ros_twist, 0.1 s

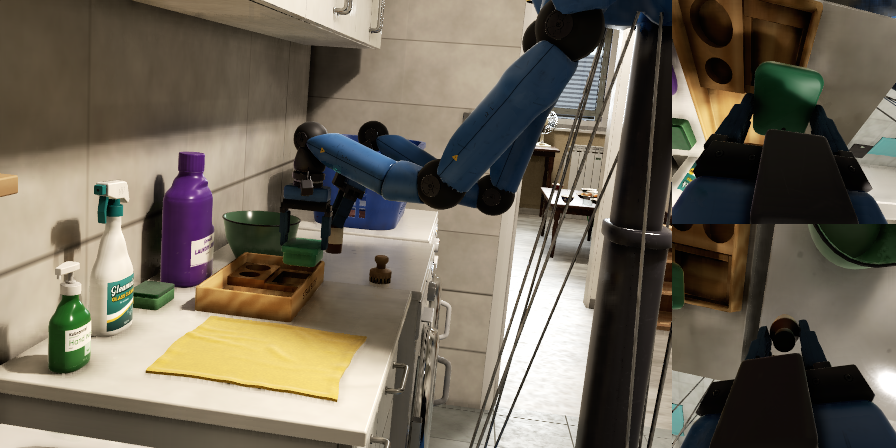R 534 -226 139, 32 13 -94, 38 -92 1, 41. L 561 4 126, 0 0 -100, -100 0 0, 79. Base. Camera 215 1629 479, 17 -97 -18, -98 -18 7

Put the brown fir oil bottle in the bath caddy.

right_twist: {linear: {x: 0.000, y: 0.000, z: 0.000}, angular: {x: 0.00, y: 0.00, z: 0.00}}
right_gripper: {position: 0.036}
left_twist: {linear: {x: 0.000, y: 0.000, z: 0.000}, angular: {x: 0.00, y: 0.00, z: 0.00}}
left_gripper: {position: 0.071}
cmd_vel: {linear: {x: 0.009, y: 0.011}, angular: {z: 0.00}}
